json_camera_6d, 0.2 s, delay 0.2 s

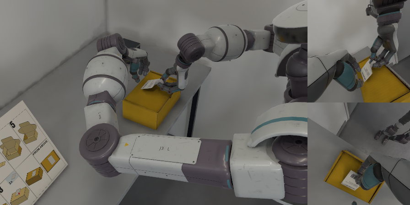R 37 -89 1433, -75 15 64, 45 83 33, 0, tips 23 54 150, 29 70 155, 6 60 151. L -59 -114 1401, 9 71 70, -49 65 -59, 27, tips 21 -38 153, 30 -86 155, 6 -86 155. Base. Camera 1810, 4 -76 -65
{"right": {"position": [0.037, -0.089, 1.433], "rotation": [0.482, -0.543, 0.688, 0.452, 0.827, 0.335], "gripper": 0.000, "thumb": [0.023, 0.054, 0.150], "index": [0.029, 0.070, 0.155], "middle": [0.006, 0.060, 0.151]}, "left": {"position": [-0.059, -0.114, 1.401], "rotation": [0.869, 0.289, -0.401, -0.486, 0.645, -0.589], "gripper": 0.027, "thumb": [0.021, -0.038, 0.153], "index": [0.030, -0.086, 0.155], "middle": [0.006, -0.086, 0.155]}, "base": [0.000, 0.000, 0.000]}

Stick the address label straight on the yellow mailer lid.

{"right": {"position": [0.037, -0.089, 1.434], "rotation": [0.482, -0.541, 0.689, 0.452, 0.827, 0.334], "gripper": 0.001, "thumb": [0.023, 0.063, 0.147], "index": [0.029, 0.064, 0.153], "middle": [0.007, 0.058, 0.149]}, "left": {"position": [-0.036, -0.120, 1.447], "rotation": [0.806, 0.300, -0.509, -0.578, 0.581, -0.573], "gripper": 0.035, "thumb": [0.021, -0.030, 0.153], "index": [0.030, -0.085, 0.155], "middle": [0.006, -0.086, 0.155]}, "base": [0.000, 0.000, 0.000]}
